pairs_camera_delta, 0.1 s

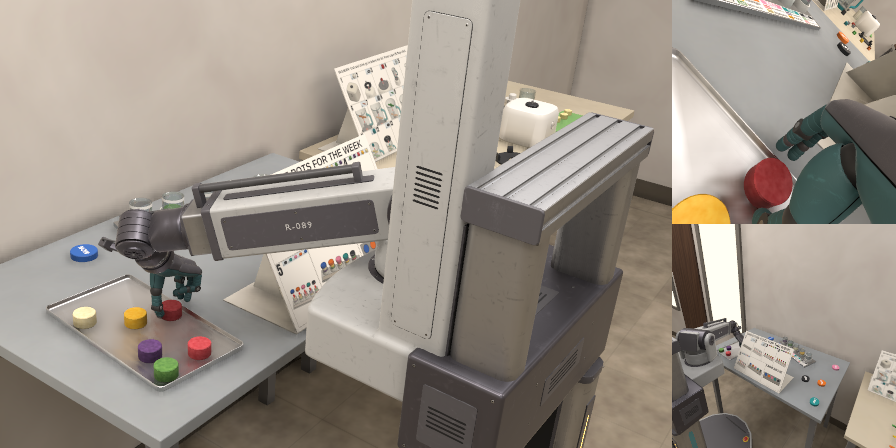R -319 153 1661, -7 90 44, 47 -36 80, 58, tips 15 11 122, 24 84 123, 7 84 123, -8 31 78, -18 32 70. Base. Camera 914, 6 -90 -44

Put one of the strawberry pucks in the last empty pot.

position x=+0 y=+5 z=+3 rotation rx=-0.2 ry=+0.1 rz=+0.0 grip=+1 thumb thumb_x=+0 thumb_y=+0 thumb_z=+0 index index_x=+0 index_y=+0 index_z=+0 middle middle_x=+0 middle_y=+0 middle_z=+0 ring ring_x=+0 ring_y=+0 ring_z=+0 little little_x=+1 little_y=+0 little_z=+0 | base forward=+0 left=+0 turn_left=+0.0
